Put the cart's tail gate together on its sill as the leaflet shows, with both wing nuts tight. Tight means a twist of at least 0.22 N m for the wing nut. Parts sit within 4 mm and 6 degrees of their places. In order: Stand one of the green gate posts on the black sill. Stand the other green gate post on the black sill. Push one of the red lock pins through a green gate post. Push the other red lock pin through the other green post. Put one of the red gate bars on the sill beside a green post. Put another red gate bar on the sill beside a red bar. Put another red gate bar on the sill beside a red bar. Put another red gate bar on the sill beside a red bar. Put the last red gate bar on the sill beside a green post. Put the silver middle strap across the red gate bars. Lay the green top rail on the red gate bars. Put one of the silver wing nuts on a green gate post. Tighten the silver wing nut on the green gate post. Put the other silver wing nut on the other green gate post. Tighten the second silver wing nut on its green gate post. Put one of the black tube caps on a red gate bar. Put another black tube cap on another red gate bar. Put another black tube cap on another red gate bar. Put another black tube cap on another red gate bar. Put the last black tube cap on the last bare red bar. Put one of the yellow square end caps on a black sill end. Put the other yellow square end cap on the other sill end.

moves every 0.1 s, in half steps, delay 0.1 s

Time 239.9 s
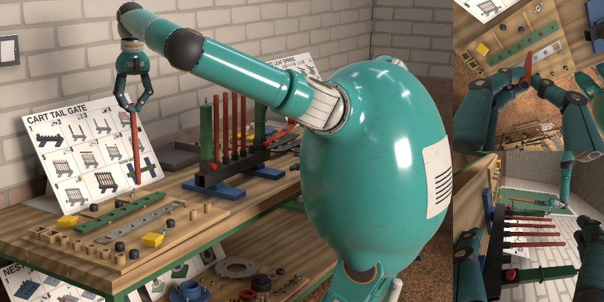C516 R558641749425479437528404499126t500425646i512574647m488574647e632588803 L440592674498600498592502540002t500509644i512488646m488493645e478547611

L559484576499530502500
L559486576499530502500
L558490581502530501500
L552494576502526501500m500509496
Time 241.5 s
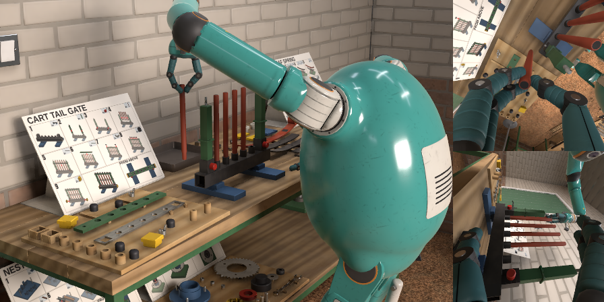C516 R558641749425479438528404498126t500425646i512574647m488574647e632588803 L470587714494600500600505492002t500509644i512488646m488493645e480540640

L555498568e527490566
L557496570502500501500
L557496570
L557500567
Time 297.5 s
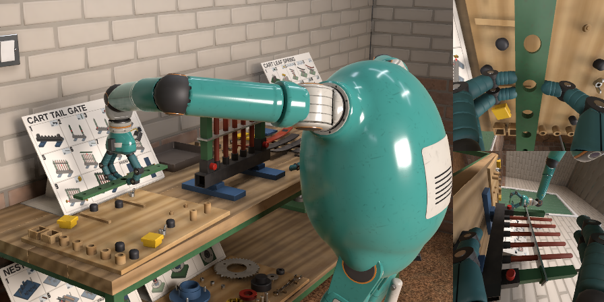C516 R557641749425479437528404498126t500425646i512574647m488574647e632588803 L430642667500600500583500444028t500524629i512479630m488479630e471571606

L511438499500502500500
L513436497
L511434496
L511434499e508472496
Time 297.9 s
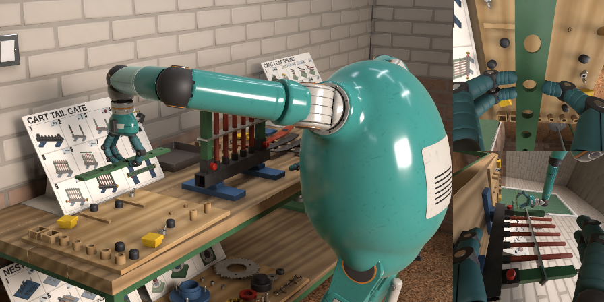C516 R558641749425479437528404498126t500425646i512574647m488574647e632588803 L432629666500600500583501444028t500524629i512479630m488479630e473566604

L510434500
L512436502
L514438501
L518436500
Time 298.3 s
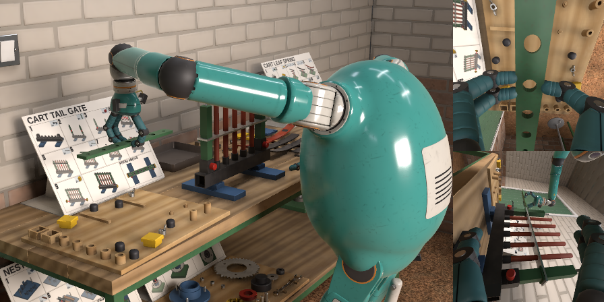C516 R558641749425479437528404498126t500425646i512574647m488574647e632588803 L434616667500600500583500444028t500524629i512479630m488479630e474561603

L521436499500502500500
L524438502
L526440503
L527442504
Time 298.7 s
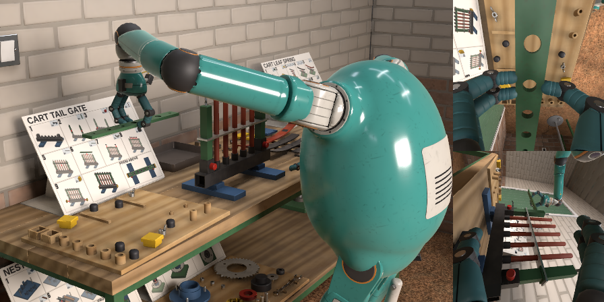C516 R558641749425479437528404498126t500425646i512574647m488574647e632588803 L439603667500600501582501443028t500524629i512479630m488479630e476557603

L530444504
L535448508498502499500t500483491m500516492e507476503
L535454513
L536462522
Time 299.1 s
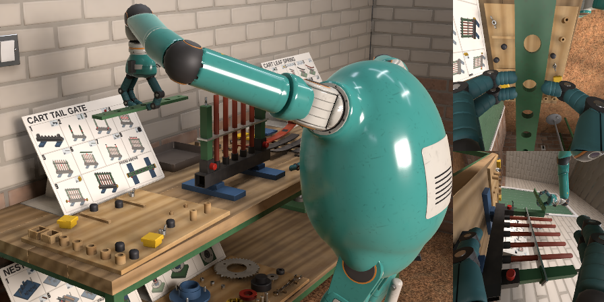C516 R558641749425479438528404499126t500425646i512574647m488574647e632588803 L446592668500600500582500442028t500524629i512479630m488479630e478553603

L535466523
L521482515
hold
hold
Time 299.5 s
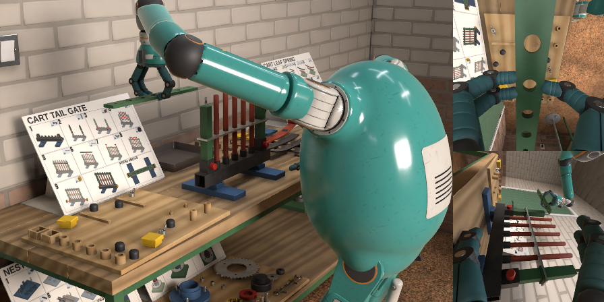C516 R558641749425479437528404498126t500425646i512574647m488574647e632588803 L451587672500600500582500442028t500524629i512479630m488479630e478550605

L500496500
L505494504
L517492517
L532488534
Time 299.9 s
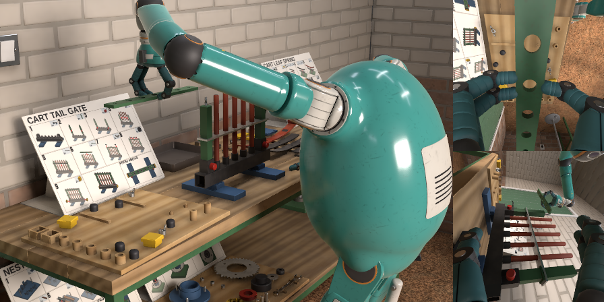C516 R558641749425479437528404498126t500425646i512574647m488574647e632588803 L452587672500600500582500442028t500524629i512479630m488479630e478550605

L540490546
L543494548
L543496548e499488533
L541494548
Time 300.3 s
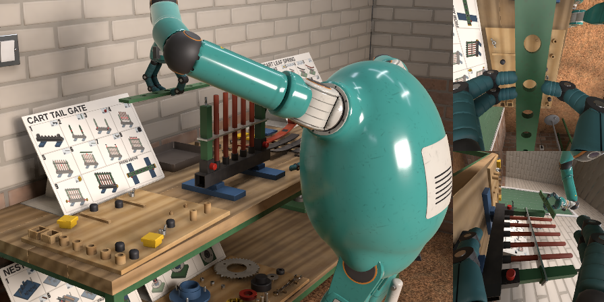C516 R558641749425479437528404498126t500425646i512574647m488574647e632588803 L460586682500600500582500442028t500524629i512479630m488479630e477549611

L539494550
L539502550
L539496550
L538492552503502500500e503486541
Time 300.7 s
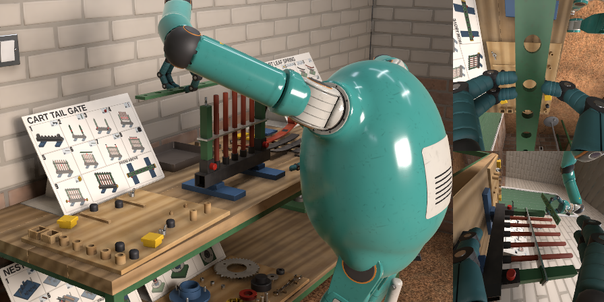C516 R558641749425479437528404499126t500425646i512574647m488574647e632588803 L469586693500600499582500442028t500524629i512479630m488479630e476547620

L536494550
L536498547500500500500
L536496547
L538496549
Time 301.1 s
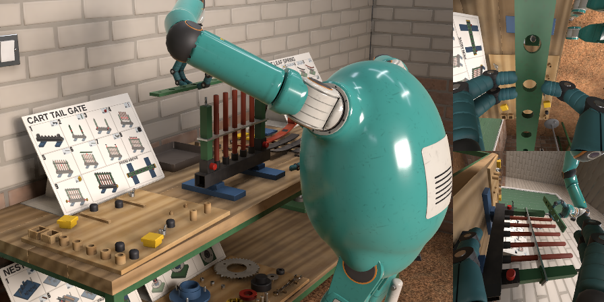C516 R558641749425479437528404498126t500425646i512574647m488574647e632588803 L477586704500600500581500442027t500524629i512479630m488479630e476545630

L539496550
L539496550
L539496550e515490548
L539498550
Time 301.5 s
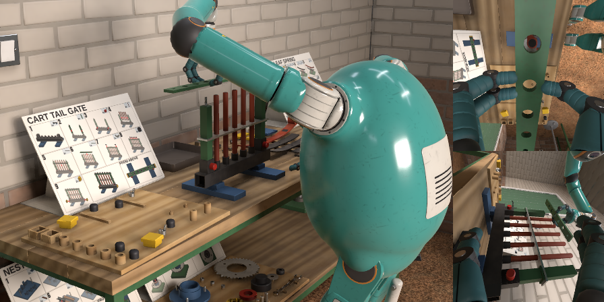C516 R558641749425479437528404498126t500425646i512574647m488574647e632588803 L485586715500600500581500442027t500524629i512479630m488479630e478544641

L539498547t500483492i500516491
L534500543
L530496540
L529498537
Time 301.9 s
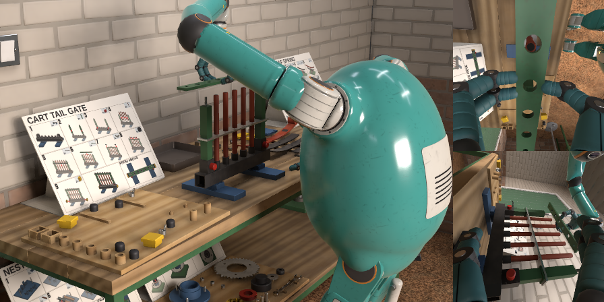C516 R558641749425479437528404499126t500425646i512574647m488574647e632588803 L493586725500600500581500442028t500525630i512480630m488480630e482542652

L526500534
L524502530e516494528
L520502526
L519502524
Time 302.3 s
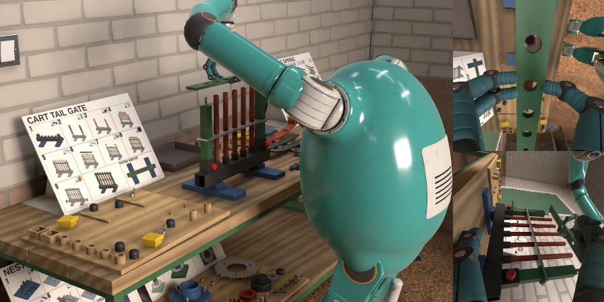C516 R558641749425479438528404499126t500425646i512574647m488574647e632588803 L499587732500600500581500442028t500525630i512480630m488480630e485542659

L521500525t500481490i500515492
L521500525
L518500522
L518500520
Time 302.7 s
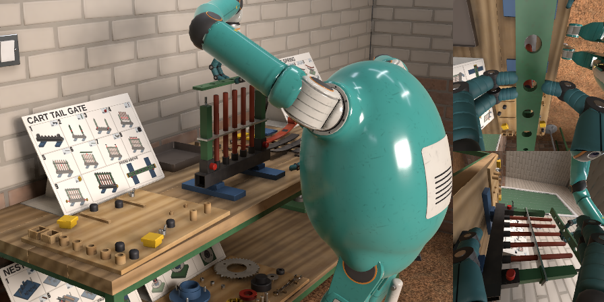C516 R558641749425479437528404498126t500425646i512574647m488574647e632588803 L503588738500600500581500442027t500525630i512480630m488480630e488542665

L512498517
L510498513
L507496511
L505496507
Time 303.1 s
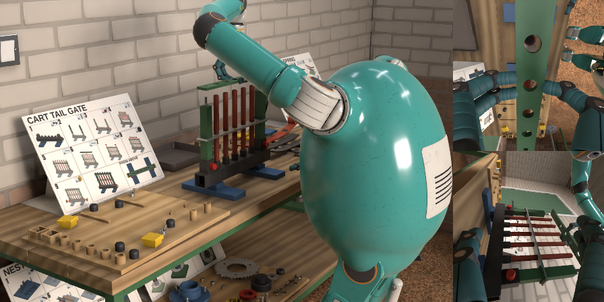C516 R558641749425479437528404498126t500425646i512574647m488574647e632588803 L505589741500600500581500442027t500525630i512480630m488480630e490543669

hold
hold
L501498498
hold
L498500499
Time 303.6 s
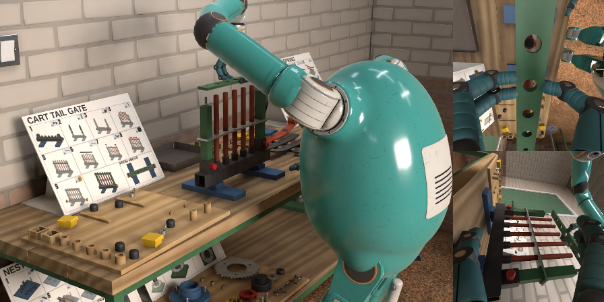C516 R558641749425479437528404498126t500425646i512574647m488574647e632588803 L506589742500600500581500442027t500525630i512480630m488480630e491543670

L498502499
L500504497
L500504497
L498504499
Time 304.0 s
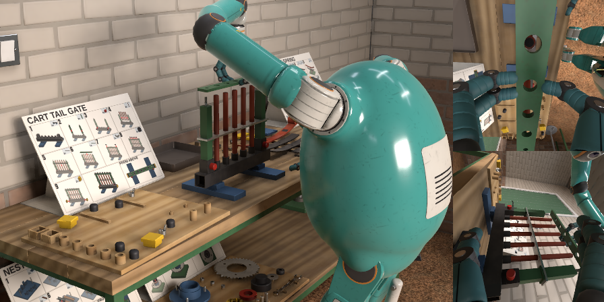C516 R558641749425479437528404498126t500425646i512574647m488574647e632588803 L506590742500600500581500442027t500525630i512480630m488480630e490543670

L499504502
L499504502503500500500
L500504500
L497504497
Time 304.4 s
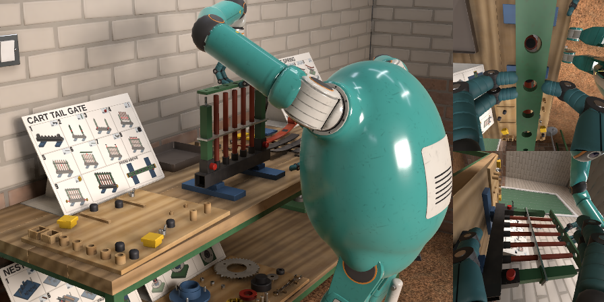C516 R558641749425479437528404498126t500425646i512574647m488574647e632588803 L505592742500600501581500442027t500525630i512480630m488480630e489544669

L498502499
L498500499
hold
L501496498
